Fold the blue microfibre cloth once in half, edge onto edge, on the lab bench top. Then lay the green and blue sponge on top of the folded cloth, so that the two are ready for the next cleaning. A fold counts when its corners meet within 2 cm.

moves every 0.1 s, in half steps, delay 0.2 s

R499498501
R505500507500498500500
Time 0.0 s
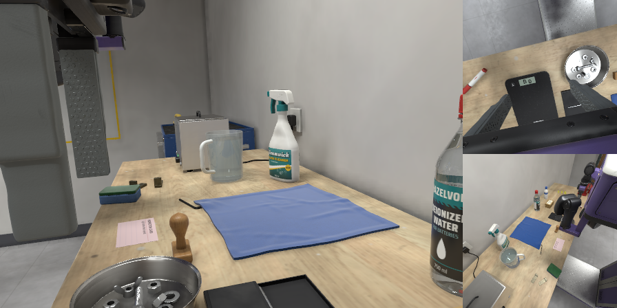C510 R472515299500600500478500598110e396484288

R511502515500496500494e507484498
R527504530500494500500e510464495
R542508546500490500495e529446494
R556512561500484500500e541430493
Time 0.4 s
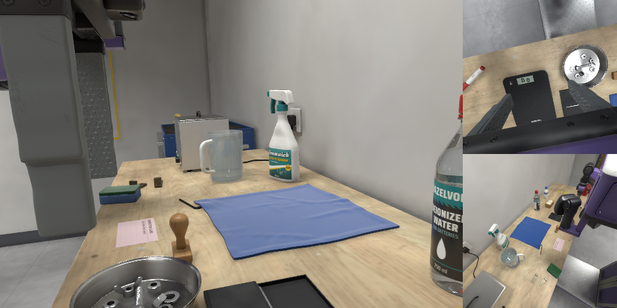C510 R474516301500600500476500597104e397483288

R564514570500482500495e554414497
R568514574501482499500e571432499
R569516575501482499494e586474496
R571516577500480497500e596498497
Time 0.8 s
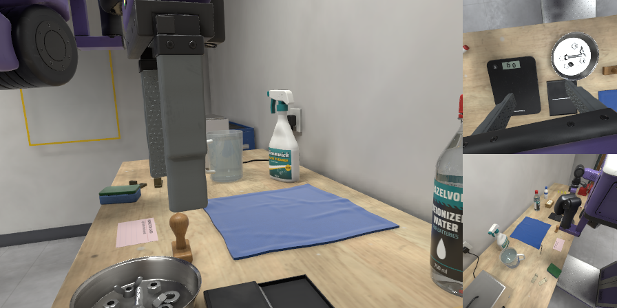C510 R487519315499600500465500594094e406467287

R569516575500480497495e599504503
R569514575501482499500e601502510
R571516574501482499495e601504515
R569516573500480500500e602506521
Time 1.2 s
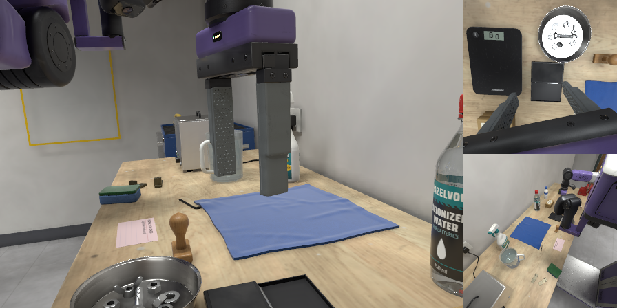C510 R502524332500600500452500588083e427464287

R568516574500482500494e599506527
R569514575500482497500e597510533
R568514574500480497495e594512538
R568516574501480499500e589506544
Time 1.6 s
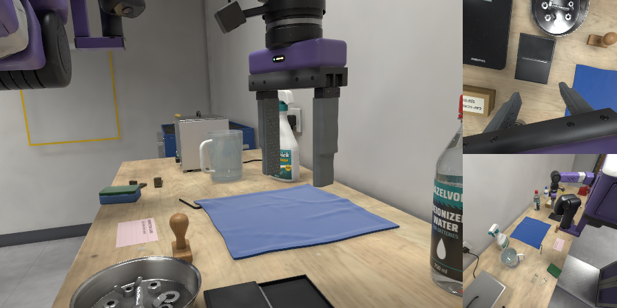C510 R518528348499600500440500580072e451465292

R568518574501482499495
R568516574501482499500
R568514574500482500494
R569514573499482499500
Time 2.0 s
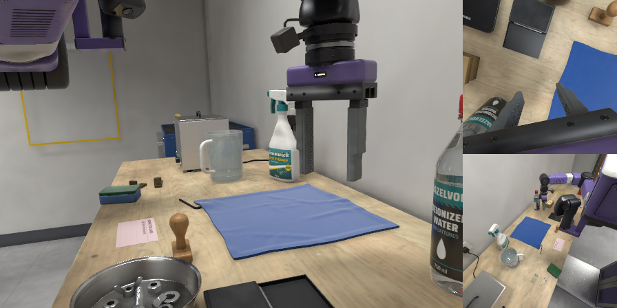C510 R533532364499600500429500570062e471467303

R569514573500482497495e569510564
R568516574500482497500e563508567
R568516574500480497495e562510574
R569522570501482499500e558514579
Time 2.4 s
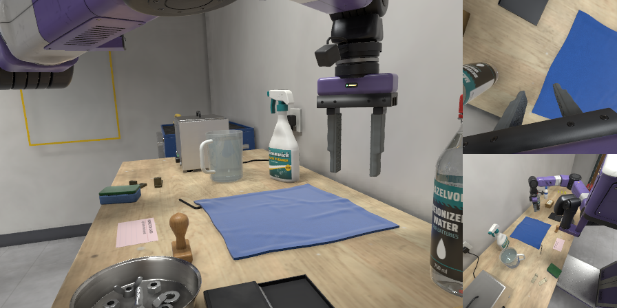C510 R549535381499600500420499559051e489470317

R569532561501484499500
R558546541500488497500
R539560513500494497500
R522556496
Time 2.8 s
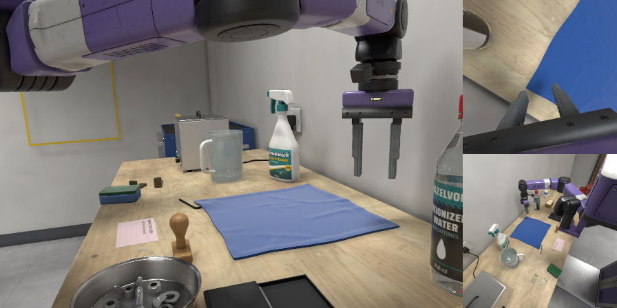C510 R564542396499600500412499548046e502474335

R512536492
R507518495e500504500
R501506499
hold
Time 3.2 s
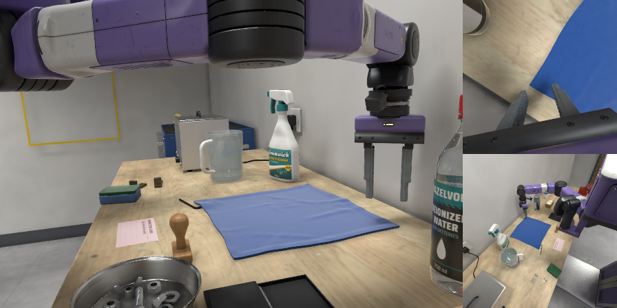C510 R569553396500600500412500547046e505481340

hold
hold
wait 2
R497494500
hold
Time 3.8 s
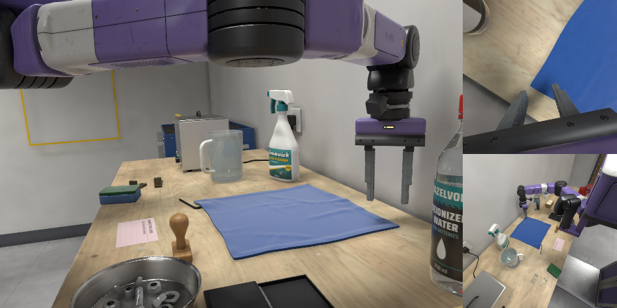C510 R569554396500600500412500547046e505480340

R499494499
hold
hold
R500506500
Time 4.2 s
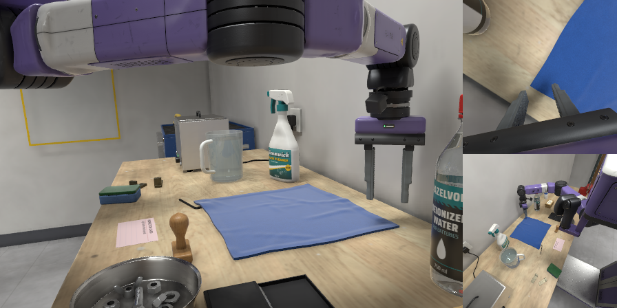C510 R569553395500600500412500547046e504480339

R499516499
R500528497
R501536496
R500534497
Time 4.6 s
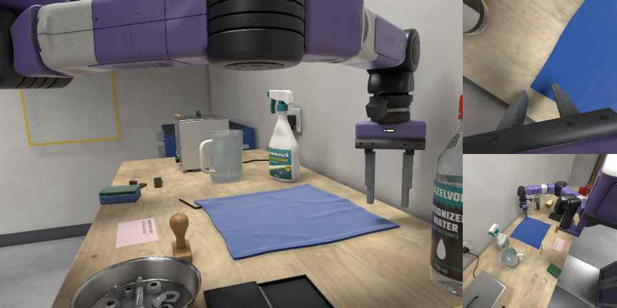C510 R569556395500600500412500547046e504481339

R499526499
R499518499
R500514500
R500506500
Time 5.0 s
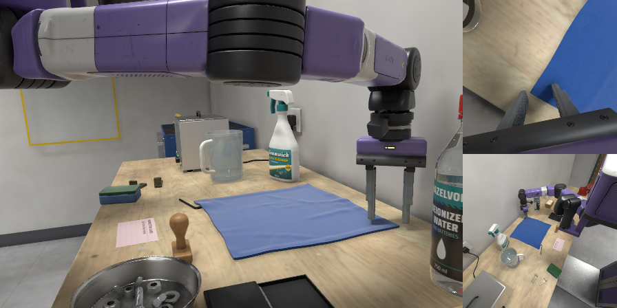C510 R569564395500600500412500547046e504487340

hold
hold
R497502500
R497506500
hold
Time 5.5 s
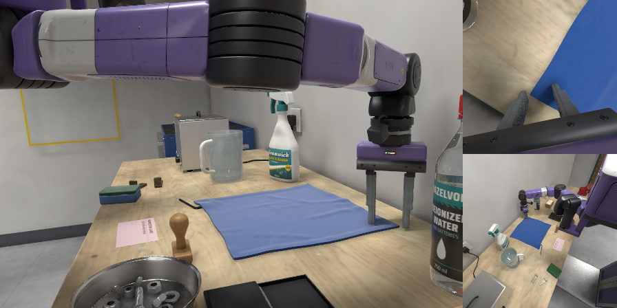C510 R569565394500600500412500547046e504487340

R499504501
hold
hold
R496502502499500499491
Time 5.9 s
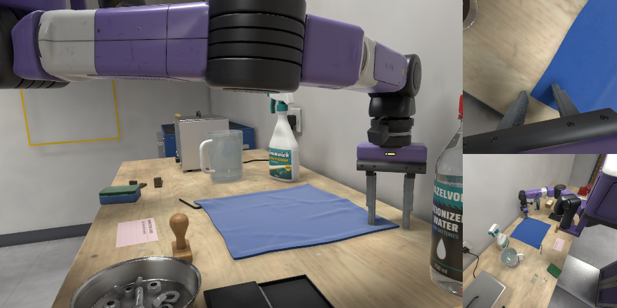C510 R569565394500600500412500547046e504488340

R492500503499500499482
R490500505
R490500505500500500478
R492500503e497492495
R490500505500500500491e497492495
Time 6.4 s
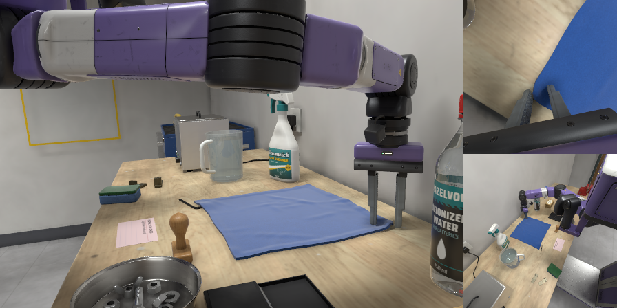C510 R568565395500600500412500547028e504488340

R488500505
R490500505500500500495
R490500505500500500495
R492500503
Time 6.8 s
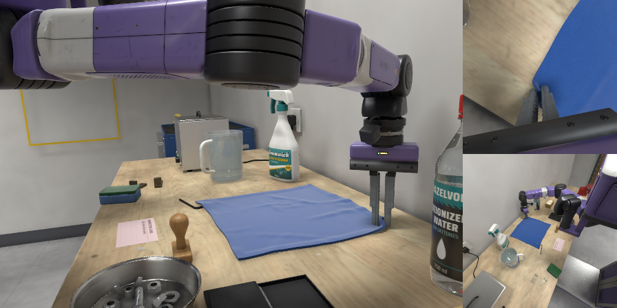C510 R566565396500600500412500547009e504487339

R492500503
R493500502
hold
R496500502
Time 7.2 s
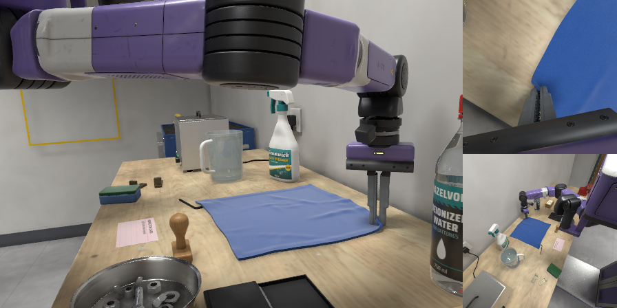C510 R565565397500600500412500547005e503487338

hold
R497500500500500500490
R497498500
R496490502500498500500
R494476500500496500500
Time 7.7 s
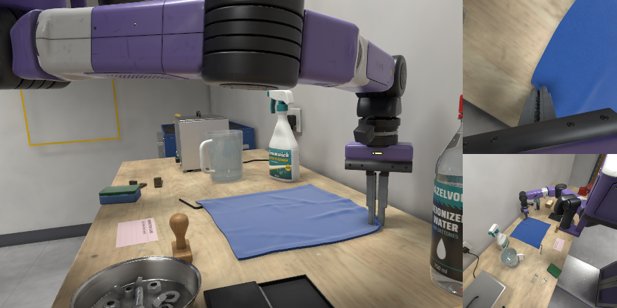C510 R564565397500600500412500547004e503487338

R490452496500492500500
R486432495500488500500
R474422493501480501500e489456477
R463424491504470501500
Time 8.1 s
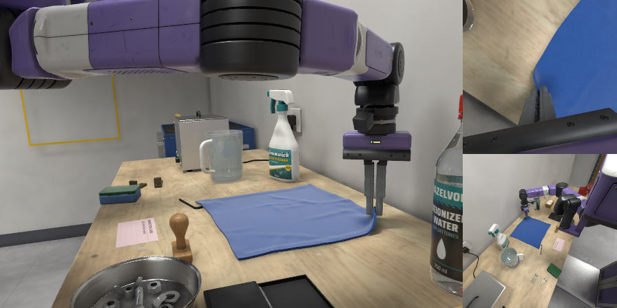C510 R563558396500600500410500543004e503484337

R460436488504466501500
R457450488503464500500
R454460488503464500500
R454468486504464501500e475486467
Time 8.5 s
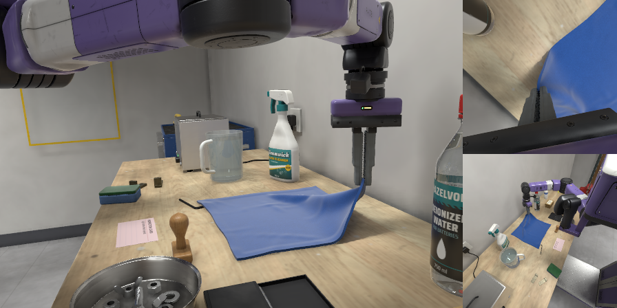C510 R554542394500600503402500518004e498475328

R453476487504464501500e472490465
R453480487503464500500e473494468
R451486486503464500500e470500465
R450488487506464500500e468508464
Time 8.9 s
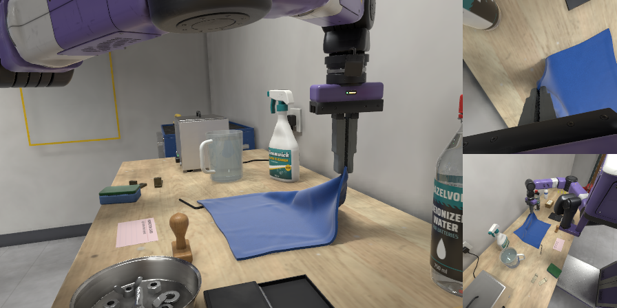C510 R545537391499600505400500494004e493473322

R450488487506464500500e470506468
R450492484503464500500e470504471
R450498484504466498500e469510472
R451504486504466498500e467516468
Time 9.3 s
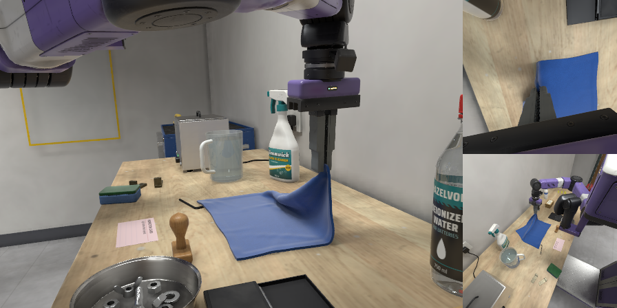C510 R533535387498600509407502463004e485474313

R450510487504464498500e467522471
R450514487505464497500e467520471
R448516486505464497500
R448516486504464498500
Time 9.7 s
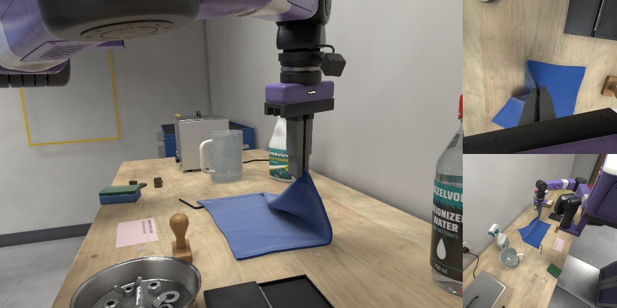C510 R523537385498599511418505443004e479477307

R444536485503464497500
R442552483501466496500
R447556485501468496500
R453550487500472497500e461530481
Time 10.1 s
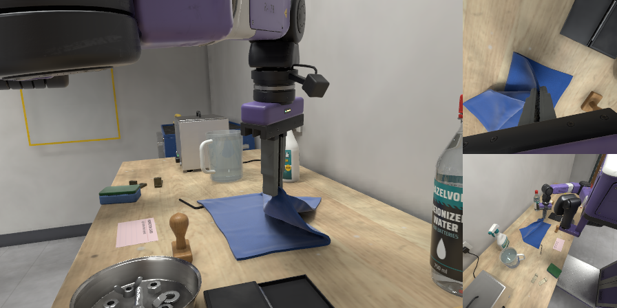C510 R510545380497599514439509421004e467486299

R465536491500480497500e471518488
R478520494500488500500
R489508498
R497500500500498500500
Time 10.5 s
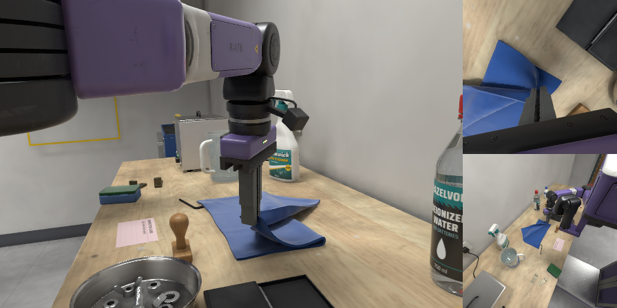C510 R503554378497599513452511413004e461491297

hold
R499498501
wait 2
R497504497
R496512496
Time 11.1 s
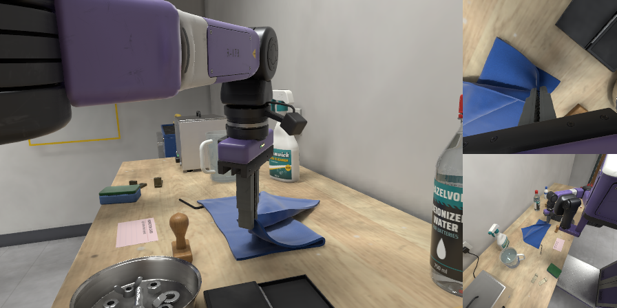C510 R502555378497599513453510412004e460492296

R494520495
R493526493
R494522495
R497516497499500499540
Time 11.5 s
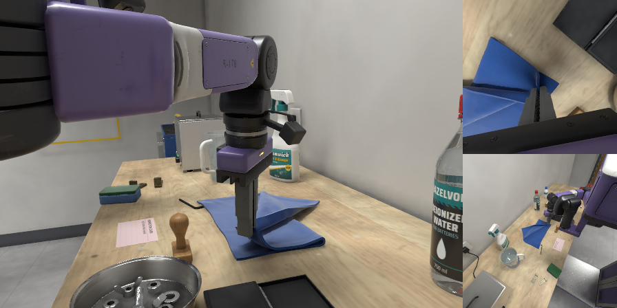C510 R501559377497599514453510412004e458495296

R500506500499500499540
R499500501500500500536
hold
hold
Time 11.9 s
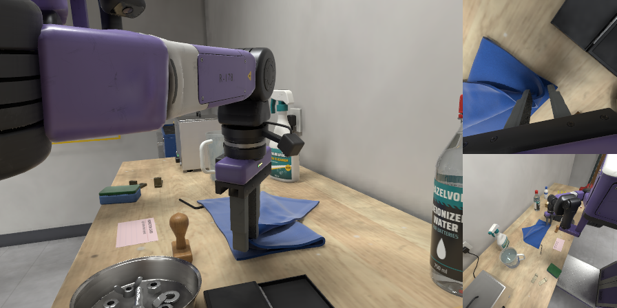C510 R501562377497599513453510412042e457496296

R499490499
R499480499
R496466496
R495454493
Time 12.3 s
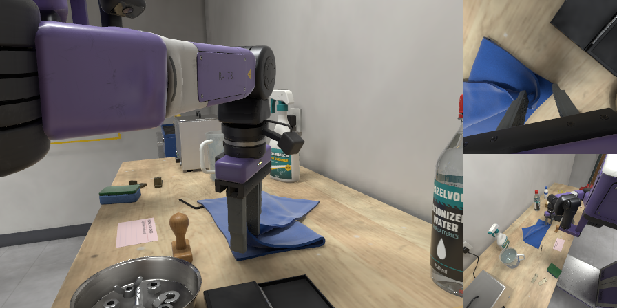C510 R501560376497599513453510412046e457496296

R495448493
R495450493
R496464496e495472493
R497478497
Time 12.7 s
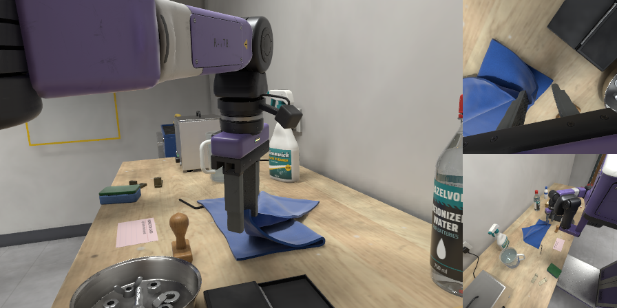C510 R500549375497599513453510412046e456489294

R499488499
hold
hold
R499498501
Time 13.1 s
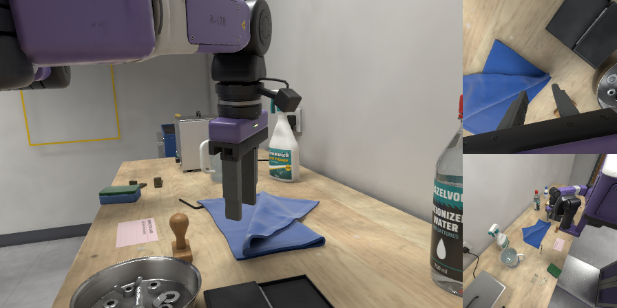C510 R500547374497599513453510412046e456487294

hold
hold
R499500501
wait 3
R505498510500504500500
R514498520500508500500
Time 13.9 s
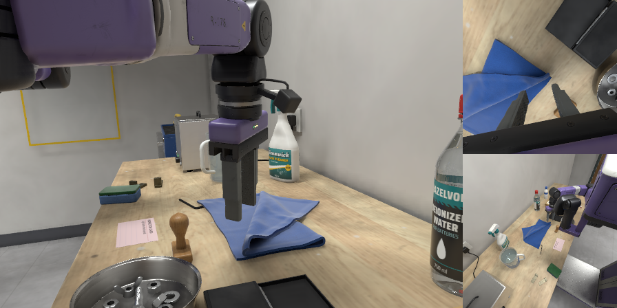C510 R500547374497599513453510412046e456487294

R526498537497516500500
R537498552494524500500
R548498567494528500500
R554498575494532500500
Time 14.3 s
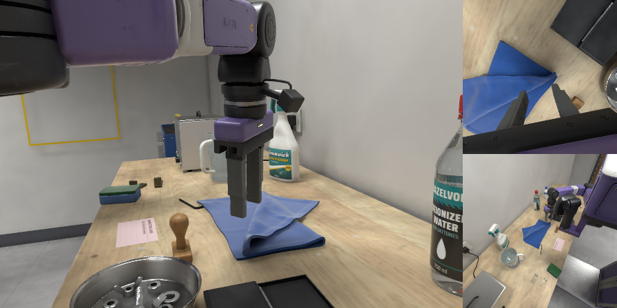C510 R504547380498599512445509417046e467486299

R556500579494534500500
R556500579494534500500e585486576
R556498579496534499500e575482575
R557498577496534499500
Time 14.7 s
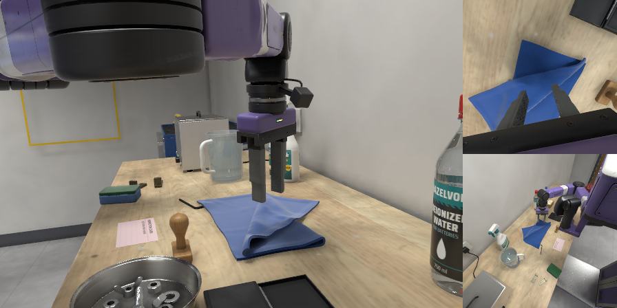C510 R514547395499600508429505430046e482485310

R555500576494534500500
R554498578494534500500
R554498578496534499500
R554500575496532499500
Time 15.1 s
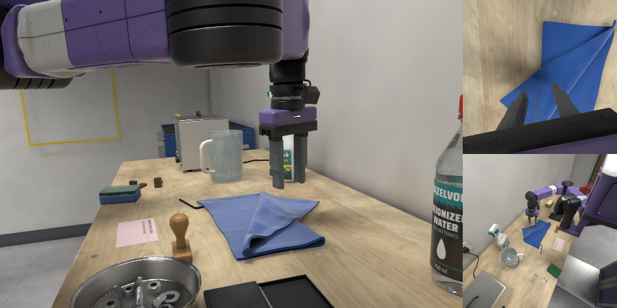C510 R527547412500600504413502451046e499482329

R547512561496526499500e533500575
R539526543499520499500e522508557
R525526523e510514531
R512520508501502499500e503512511
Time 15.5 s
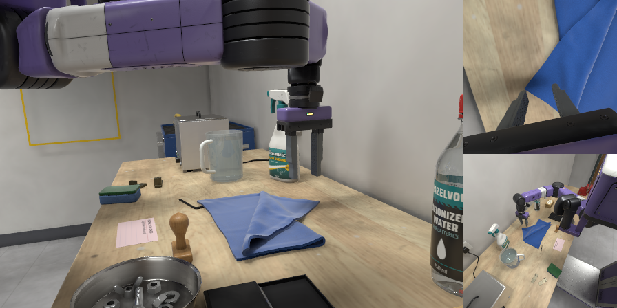C510 R538549428499600500404499473046e508481348

R504510501
hold
R499496499
hold
